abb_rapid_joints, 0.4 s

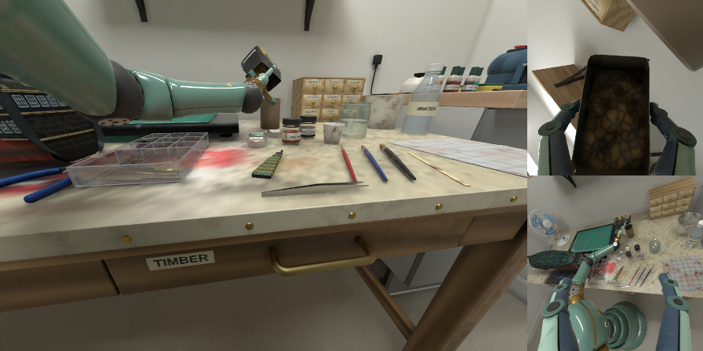R joints 133 23 -23 74 106 -114 125, 322 -83 488, 29 77 -57, 79 -53 -31, 83, tips 0 -50 96, 0 49 97. L joints 61 59 -50 83 -51 -44 59, 599 404 158, 86 36 37, -11 83 -54, 61, tips 0 37 96, 0 -34 97. Torso joints 186. Head 36 23. Camera 117 56 90, 74 54 -39, 59 -81 0
T_ROB_R: MoveAbsJ [132.7,23.0,-22.8,74.4,105.6,-113.7,124.5], vmax, fine, tool0;
T_ROB_R: g_MoveTo 83.2;
T_ROB_R: Set_thumb [0.0,-49.5,96.4];
T_ROB_R: Set_index [0.0,49.0,96.9];
T_ROB_L: MoveAbsJ [61.4,59.2,-50.5,83.1,-51.2,-43.6,58.8], vmax, fine, tool0;
T_ROB_L: g_MoveTo 60.7;
T_ROB_L: Set_thumb [0.0,37.2,96.0];
T_ROB_L: Set_index [0.0,-34.4,96.7];
Set_torso [186.2];
Set_head [36.1,23.0];

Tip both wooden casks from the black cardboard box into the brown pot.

T_ROB_R: MoveAbsJ [132.5,23.1,-22.7,74.6,105.6,-113.6,124.6], vmax, fine, tool0;
T_ROB_L: MoveAbsJ [63.1,57.5,-54.6,81.5,-57.3,-47.6,50.1], vmax, fine, tool0;
T_ROB_L: g_MoveTo 45.5;
T_ROB_L: Set_thumb [0.0,0.7,88.0];
T_ROB_L: Set_index [0.0,12.2,76.9];
